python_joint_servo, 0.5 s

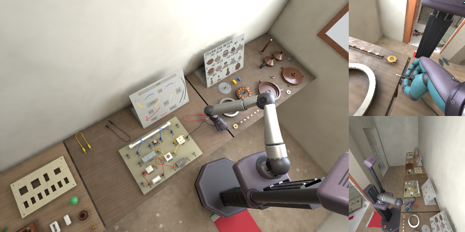R joints 9 76 44 87 -57 91 -128, 436 38 15, 13 -44 -89, -96 -28 0, 1, tips 18 34 106, 19 57 108, 7 44 67, -10 41 59, -22 40 54. Torso joints 730. Base. Camera 106 670 1323, 35 -21 -91, -31 -95 9
arm.servo_j([0.165, 1.322, 0.774, 1.520, -0.993, 1.583, -2.240])
arm.gripper.move(0.001)
arm.move_thumb(0.018, 0.034, 0.106)
arm.move_index(0.019, 0.057, 0.108)
arm.move_middle(0.007, 0.044, 0.067)
arm.move_ring(-0.010, 0.041, 0.059)
arm.move_little(-0.022, 0.040, 0.054)
torso.move(0.730)
base.move(0.000, 0.000, 0.000)

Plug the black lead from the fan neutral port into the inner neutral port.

arm.servo_j([0.173, 1.291, 0.785, 1.533, -0.977, 1.598, -2.246])
arm.gripper.move(0.000)
arm.move_thumb(0.019, 0.041, 0.104)
arm.move_index(0.020, 0.051, 0.105)
arm.move_middle(0.007, 0.044, 0.064)
arm.move_ring(-0.010, 0.043, 0.057)
arm.move_little(-0.021, 0.042, 0.052)
